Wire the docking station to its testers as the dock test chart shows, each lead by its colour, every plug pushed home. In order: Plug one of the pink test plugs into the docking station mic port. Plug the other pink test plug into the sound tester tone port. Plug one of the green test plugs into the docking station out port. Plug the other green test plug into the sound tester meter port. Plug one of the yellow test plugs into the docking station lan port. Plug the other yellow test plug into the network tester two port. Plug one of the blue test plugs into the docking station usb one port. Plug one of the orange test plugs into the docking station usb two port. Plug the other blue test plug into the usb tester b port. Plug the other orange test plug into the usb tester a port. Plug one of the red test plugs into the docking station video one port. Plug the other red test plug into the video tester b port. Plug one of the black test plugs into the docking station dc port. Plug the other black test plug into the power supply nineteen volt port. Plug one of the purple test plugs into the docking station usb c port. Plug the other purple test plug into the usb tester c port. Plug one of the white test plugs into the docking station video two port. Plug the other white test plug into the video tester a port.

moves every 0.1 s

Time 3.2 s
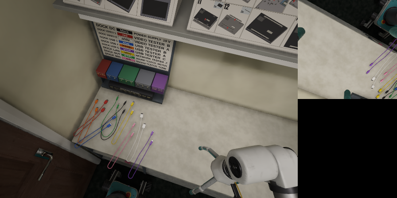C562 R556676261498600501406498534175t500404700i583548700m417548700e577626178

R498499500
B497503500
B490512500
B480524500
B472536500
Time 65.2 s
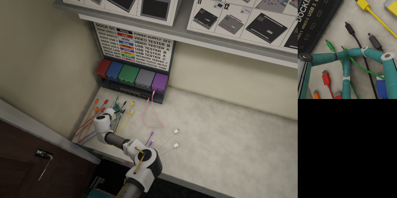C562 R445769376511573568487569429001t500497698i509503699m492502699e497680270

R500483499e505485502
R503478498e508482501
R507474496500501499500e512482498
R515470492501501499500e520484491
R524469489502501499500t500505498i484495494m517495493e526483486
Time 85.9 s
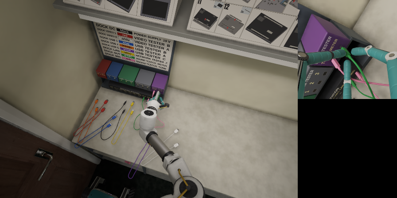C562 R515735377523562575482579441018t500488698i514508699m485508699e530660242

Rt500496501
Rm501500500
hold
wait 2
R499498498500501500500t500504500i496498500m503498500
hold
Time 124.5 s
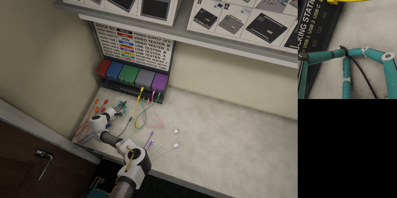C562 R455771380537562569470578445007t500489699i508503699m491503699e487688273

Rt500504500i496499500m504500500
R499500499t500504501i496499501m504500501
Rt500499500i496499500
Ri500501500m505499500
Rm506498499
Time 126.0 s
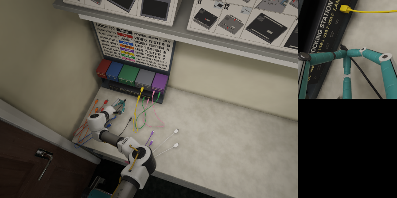C562 R455761379536562569470578445000t500492699i506502700m497502700e493681273

R503452484500497500500
R509450480500496500500
R524465479500496499500
R537488480500495499500
R537519490500495500500
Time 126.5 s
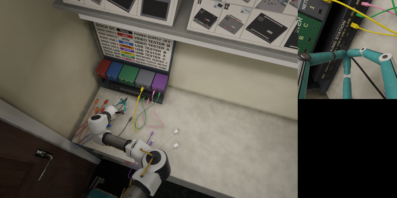C562 R460743371532562571474578443000t500492699i506502700m497502700e507671266

R528540500500495500500e514514484
R514549506500496500500
R505547508500496499500
R499539507500497500500
R497532506500497500500
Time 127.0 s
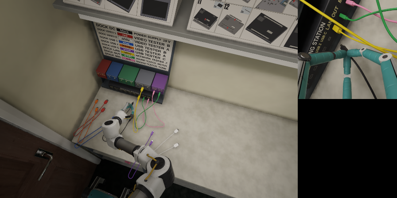C562 R469762372527563573478578441000t500493699i506502700m497502700e508679262

R497523506
R498516505
R499510504
R499507503
R499504502
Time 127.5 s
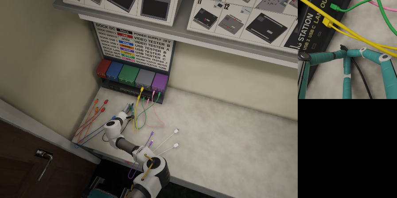C562 R469770375526563574479578441000t500493699i506502700m497502700e505684263

R499501501
hold
hold
Rt500502499i494498497m506497497
R499499498t500498500i499502499m499501499
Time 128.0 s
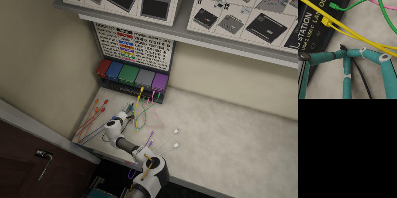C562 R469770375526562574479578441000t500492699i506502700m497502700e505684263

Rt500493501i506505500m492505500
Rt500492501i508506500m490506500
R498499499i508505500m491506500
hold
Ri503503501
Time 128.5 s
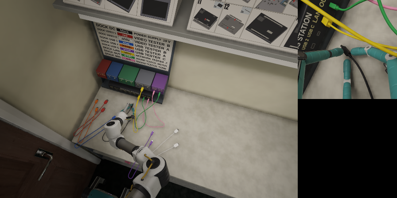C562 R469770375526562574479578441018t500484700i514507699m487507699e505684263

Rm497503501
Ri502503501m497503501
hold
R498497497m497503501
R496492492i502504501
R493486486m497503501
R489480481499501500500i500501501m500501501
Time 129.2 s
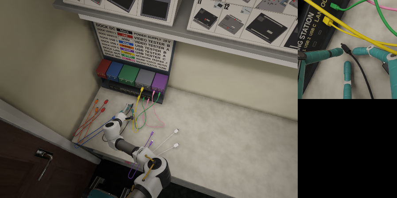C562 R468769373526563574479578441023t500484700i516510700m484510700e506684262

R481476479498505501500i499498500m501499500
R472473477496510503500m502498500e492489511
R461474475493515505500
R452476473492518505500
R446483471491520506500
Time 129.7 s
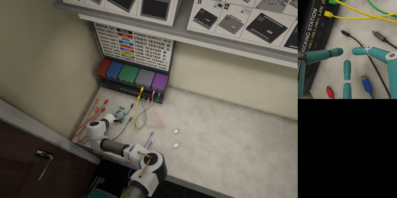C562 R456758362533569565466573440021t500484700i515509700m486508700e502680267

R443489472490521506500
R443495475490520506500
R444499478490520505500
R449502480492518505500
R457502483493515504500
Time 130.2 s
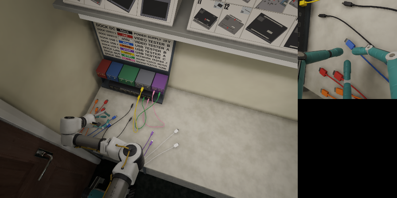C562 R430757349543580541440559446020t500484700i515509700m486508700e480686277

R469502488495510503500
R483500493
hold
R499499499500501500500
hold
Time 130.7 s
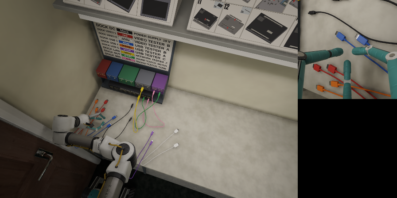C562 R425758346544583535436556448020t500484700i515509700m486508700e473688279

hold
hold
hold
R508503505t500498500i501501500m498501500
R517508511t500497500i502501500
R526513516
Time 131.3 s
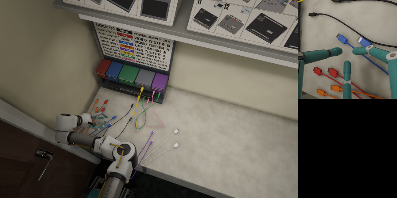C562 R429760349544583535436556448024t500481700i516509700m484509700e474688278

R528515517
R526515515
R521513513
R514512510
R509512507e502501499
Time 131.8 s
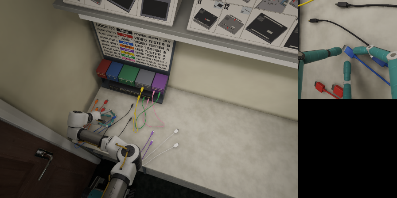C562 R439767355544583535436556448025t500481700i517510700m484509700e478689276

R505511504e500501500
R503508503
R501504502
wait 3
R499500499
R499502498500501500500
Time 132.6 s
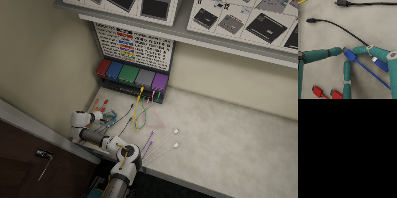C562 R440770356544583535436556448025t500481700i517509700m484509700e478689276

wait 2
R499501499500500500500m500502500
Ri500502500
Rm500503500
Rt500503500i497500500m503501500
Rt500505500i496499500m505499500
Rt500505500
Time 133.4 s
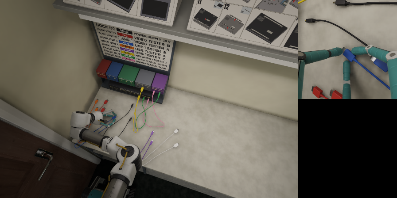C562 R440770356544583535435556449022t500483700i515507699m484507699e478690276

Rt500505500i496499500m505499500
Rt500502499i497500499m503500499
Rt500504498i493498498m507498498
hold
Rt500504499i493497498m508497498
hold
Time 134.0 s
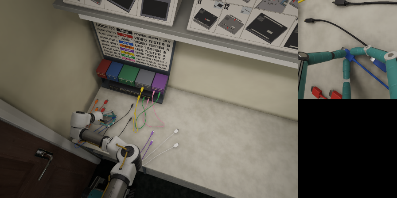C562 R440770356544583535435556449010t500492698i513505699m488505699e478690276

Ri493498498m507498498
hold
R499497500
R499494500
R499491499
R498489499
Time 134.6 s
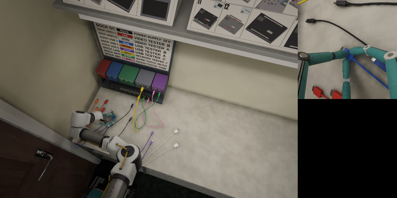C562 R440769356544583535435556449010t500493698i513504699m488504699e478689276

R498487499
R499486499
R499489499
hold
hold
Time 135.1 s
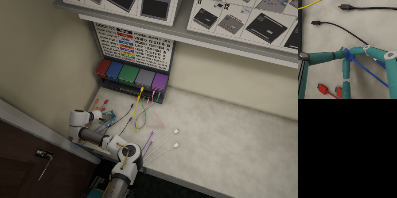C562 R440765356544583535435556449010t500493698i513504699m488504699e479687277

hold
R489491505500496500500
R480484511499491500500
R469480517499486501500
R464484520499485501500
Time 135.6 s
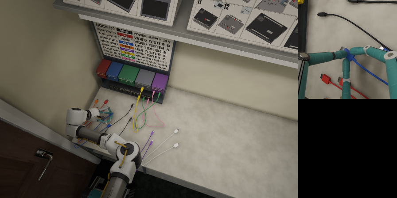C562 R436762358541583537438556444010t500493698i513504699m488504699e477685279

R464494521499485501500
R467504520499486501500
R474511516499488501500
R480514511500491501500
R486514506500494501500
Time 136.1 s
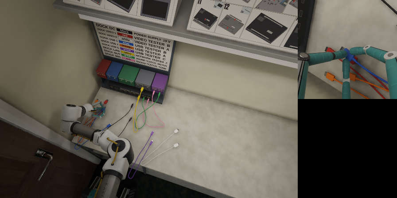C562 R422762368532584543451554432010t500493698i513504699m488504699e469684281

R491512503
R495510501
R497508501
hold
hold
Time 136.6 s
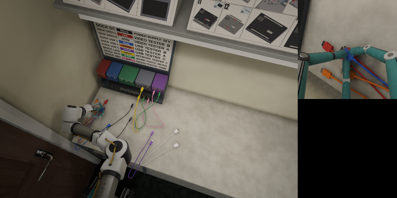C562 R419767369529585544453553430010t500493698i513504699m488504699e466686281

R499499499
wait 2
Rt500498500i494500498m505500498
R498499500t500492501i499503499m500503499
Rt500486502i506506501m494506501
Rt500487502i508506501m492507501
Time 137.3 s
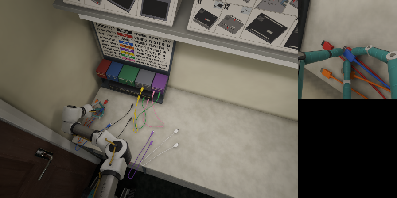C562 R419767369529585544453553430024t500481699i516509699m484509699e466686281

Rt500492501i507505501m493505501
Ri503502500
hold
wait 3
R498498497503500498500
R495498493509500494500
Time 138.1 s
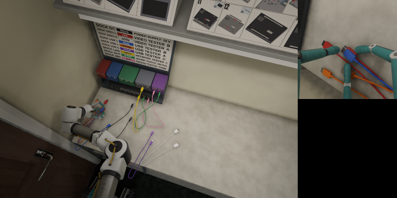C562 R419767369530584546453555431035t500476700i521512699m479512700e466686281

R493498491511500493500
R494498493
hold
hold
R499499499500500499500
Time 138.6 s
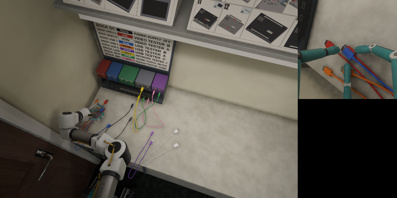C562 R417766368535578553456563436035t500476700i521512699m479512700e465688280

hold
hold
R497501496506497496500t500506500i496498500m505497500e502499499
R496503492511493493500e504504497
R495506489514491492500t500506500i496498500m505497500e504508496
